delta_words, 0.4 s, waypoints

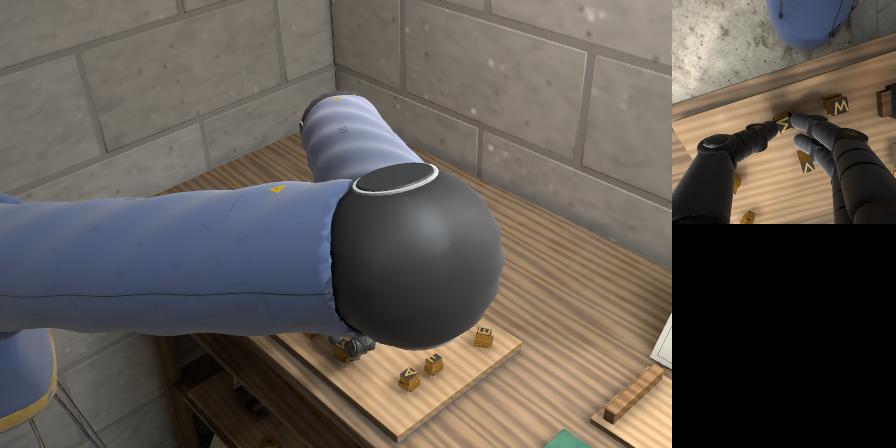R -29 777 826, -5 100 5, -33 -6 94, 18, tips 0 -19 177, 15 18 179, -15 24 178. Camera 829, -4 57 82, 100 6 0

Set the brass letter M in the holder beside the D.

R right 0 ccw 1 close 16t500506498i500492498m500500500
